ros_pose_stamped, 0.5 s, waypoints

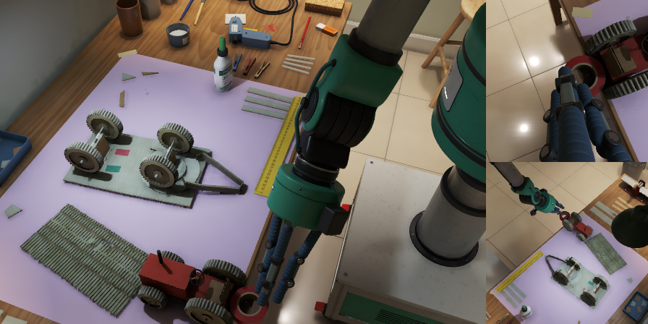R 390 578 836, 11 58 -81, 92 25 31, 21. Camera 326 885 1512, 21 -61 -76, -94 -34 1
pose: {position: {x: 0.3904, y: 0.5778, z: 0.8357}, orientation: {x: -0.544, y: -0.779, z: -0.284, w: 0.126}}
gripper: {position: 0.0207}

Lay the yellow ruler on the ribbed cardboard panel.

pose: {position: {x: 0.3849, y: 0.5482, z: 0.8684}, orientation: {x: -0.545, y: -0.779, z: -0.283, w: 0.127}}
